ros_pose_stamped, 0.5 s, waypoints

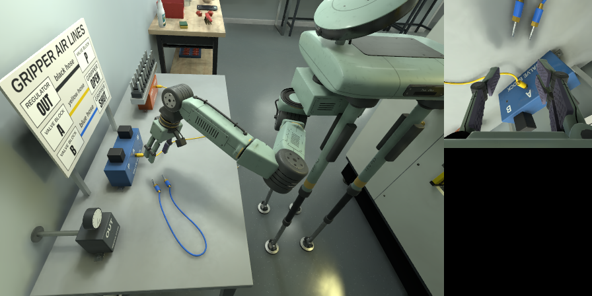R 740 143 958, 37 0 -93, 65 71 26, 58. Base. Camera 573 684 1536, -8 -70 -71, -100 5 6
pose: {position: {x: 0.7398, y: 0.1425, z: 0.9578}, orientation: {x: 0.371, y: 0.909, z: 0.073, w: 0.173}}
gripper: {position: 0.0577}
base: {forward: 0.0000, left: 0.0000, turn_left: 0.000}

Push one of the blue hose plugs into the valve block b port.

pose: {position: {x: 0.7320, y: 0.2483, z: 0.9224}, orientation: {x: 0.490, y: 0.863, z: -0.060, w: 0.106}}
